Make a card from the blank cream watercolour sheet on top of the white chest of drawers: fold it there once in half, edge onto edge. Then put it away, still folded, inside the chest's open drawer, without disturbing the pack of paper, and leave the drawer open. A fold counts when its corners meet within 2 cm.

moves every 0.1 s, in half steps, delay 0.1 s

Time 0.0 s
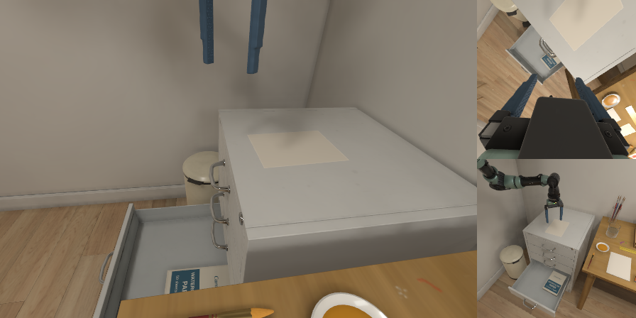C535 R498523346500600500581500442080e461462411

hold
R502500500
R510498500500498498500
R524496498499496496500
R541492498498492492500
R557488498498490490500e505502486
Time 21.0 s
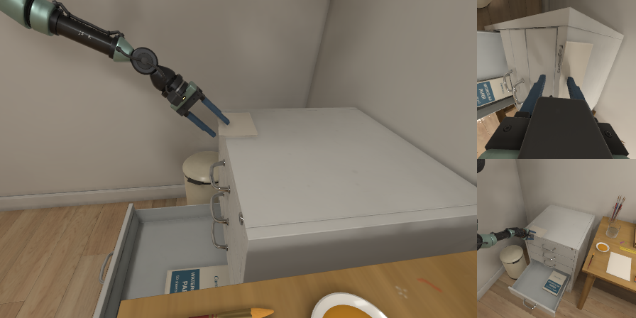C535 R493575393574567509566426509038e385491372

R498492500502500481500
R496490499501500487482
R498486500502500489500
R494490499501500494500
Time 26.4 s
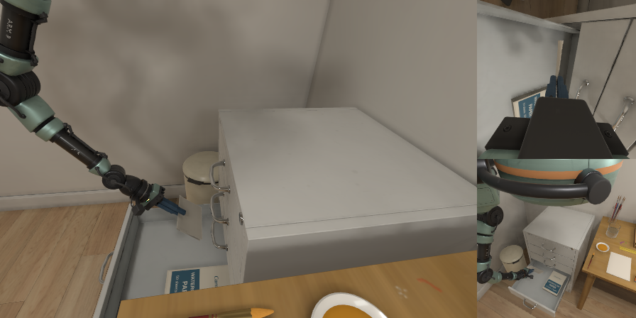C535 R462653380570571511570429511002e378543371

R500540500e500540500
R500540500e500540500
R500538500e498540499
R500534500e493538498
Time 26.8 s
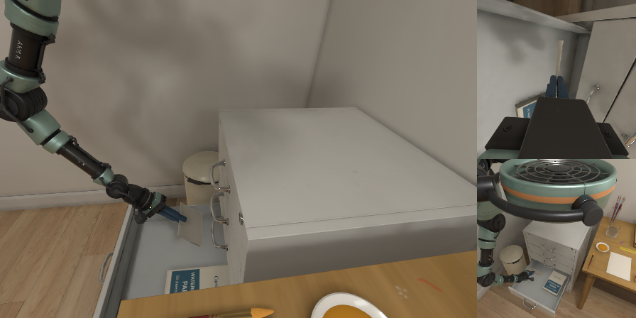C535 R462662380570570511570429511002e378552371

R500526500e490532494
R500518500e495520497
R500510500e500510500
hold
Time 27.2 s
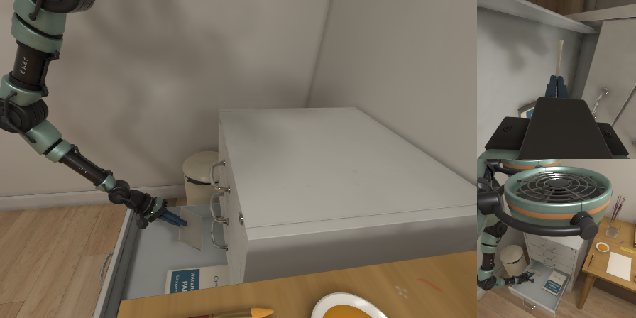C535 R462667380570571511570429511002e376558371

hold
hold
R509526502
R516552504
R509560502
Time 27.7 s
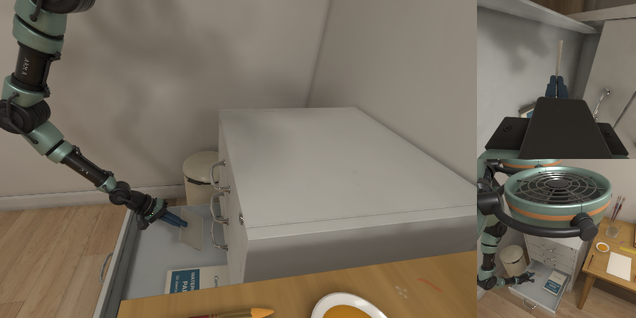C535 R463670380570570511570429511002e379560372

R496558499
R489552498500498500500
R487544499
R489526498500500500500
